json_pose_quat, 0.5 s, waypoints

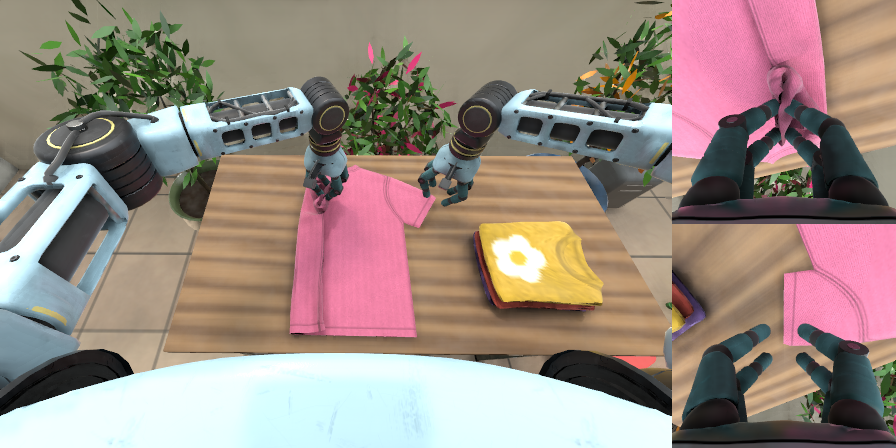R 490 -242 71, 0 0 -100, 53 85 1, 27, tips 18 -22 131, 19 22 131, -19 22 131, -19 -22 131. L 502 21 68, 1 0 -100, 36 93 0, 0, tips 19 6 132, 19 -9 133, -19 -9 133, -19 8 133. Base. Head 0 60. Camera 121 -1 569, 49 0 -87, 0 -100 0
{"right": {"position": [0.490, -0.242, 0.071], "rotation": [0.001, 0.275, 0.962, 0.003], "gripper": 0.027, "thumb": [0.018, -0.022, 0.131], "index": [0.019, 0.022, 0.131], "middle": [-0.019, 0.022, 0.131], "ring": [-0.019, -0.022, 0.131]}, "left": {"position": [0.502, 0.021, 0.068], "rotation": [0.003, 0.183, 0.983, 0.001], "gripper": 0.000, "thumb": [0.019, 0.006, 0.132], "index": [0.019, -0.009, 0.133], "middle": [-0.019, -0.009, 0.133], "ring": [-0.019, 0.008, 0.133]}, "base": [0.000, 0.000, 0.000], "head": [0.001, 1.051]}

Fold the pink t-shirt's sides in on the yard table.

{"left": {"position": [0.503, 0.056, 0.103], "rotation": [0.000, 0.079, 0.997, 0.000], "thumb": [0.019, -0.018, 0.116], "index": [0.019, 0.027, 0.107], "middle": [-0.019, 0.028, 0.108], "ring": [-0.019, -0.030, 0.106]}, "head": [0.000, 1.050]}
